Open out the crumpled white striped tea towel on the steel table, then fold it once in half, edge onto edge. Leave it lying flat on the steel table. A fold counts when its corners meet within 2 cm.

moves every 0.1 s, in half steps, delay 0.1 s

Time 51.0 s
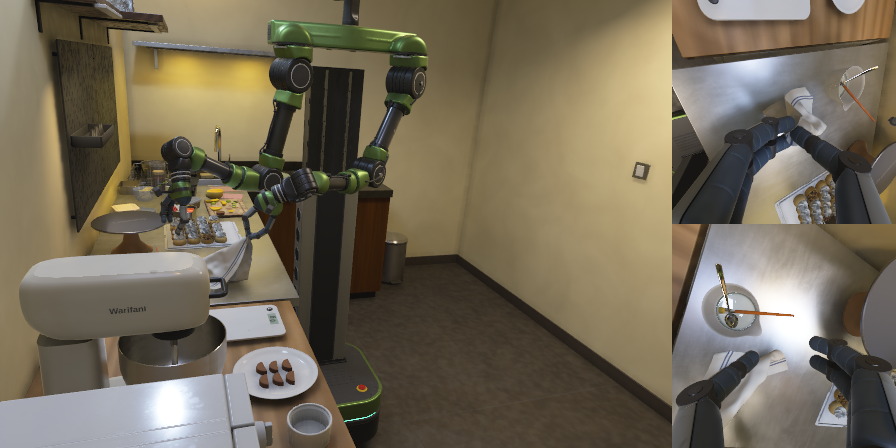C519 R384632601479597513432476570055t500464645i512535647m488535647e444603661 L448636601459590490409458495000t500515644i512503645m488503646e541595677

R633548442540534472500 L614538500508500515500
R634554445544532478500 L608538501508500515500
R632562448544530485500 L597532502507500513500
R630568452545528492500 L579524501505500512500
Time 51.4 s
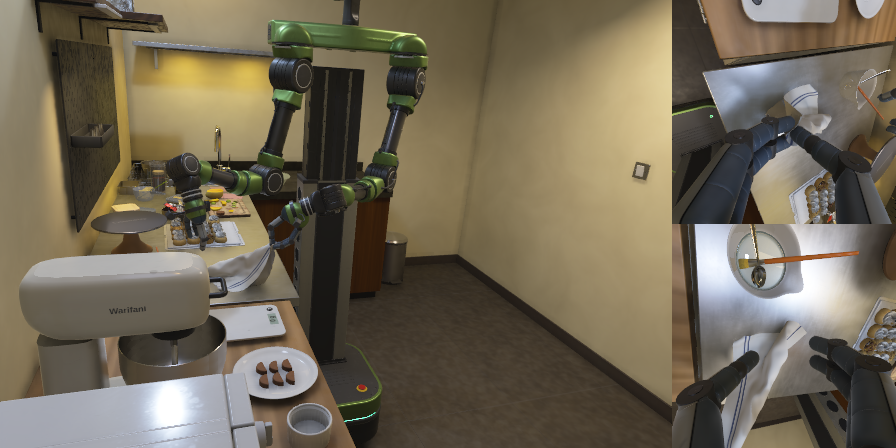C519 R407641591499592539443468575055t500464645i512535647m488535647e445601652 L467643600450587494414450493000t500515644i512503645m488503645e551600682

R631572454541526499500 L549514501
R629572458537524506500
R614564466528518511500 L507502504
R592552472521514511500
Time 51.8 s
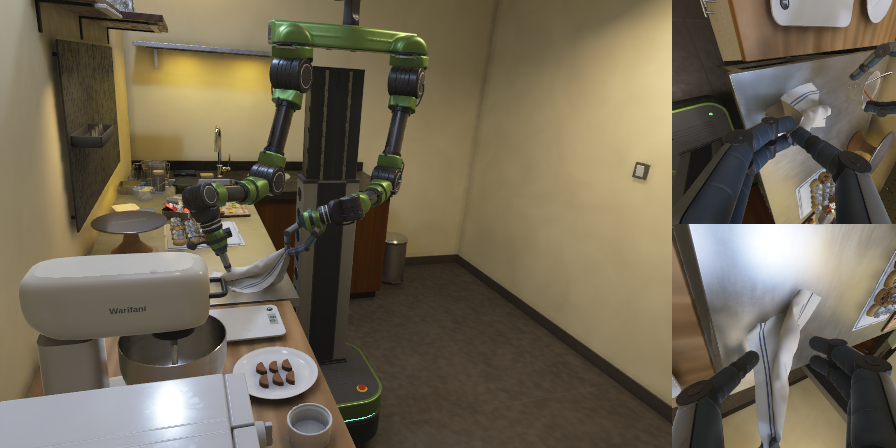C519 R430653584507579561454448572055t500464645i512535647m488535647e449598643 L475645600447584495416446492000t500515644i512503645m488503645e554600684

R558532485
R528514495
hold
hold
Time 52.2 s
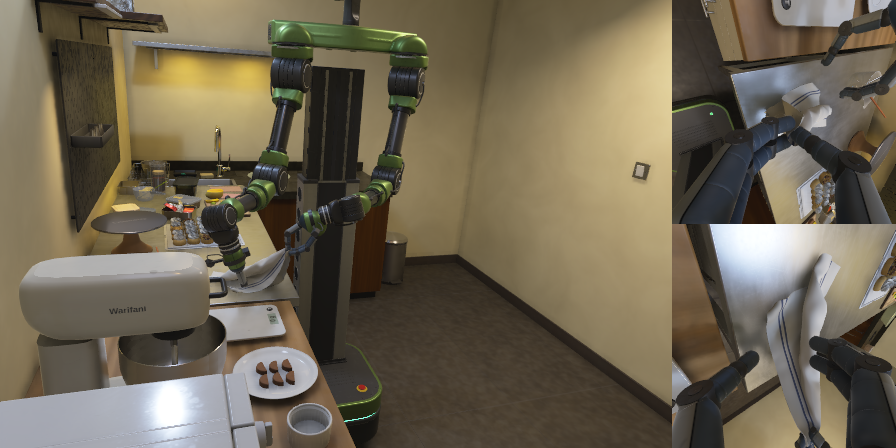C519 R439659581507575566460441570055t500464645i512535647m488535647e451597640 L476645600447585495416447492000t500515644i512503645m488503645e554600684

R501498503
R503498504500500500500t500496500i500504500m500504500
R513502509504498500500t500487500i500512500m500512500
R525504518509494500500t500484500i500516500m500516500
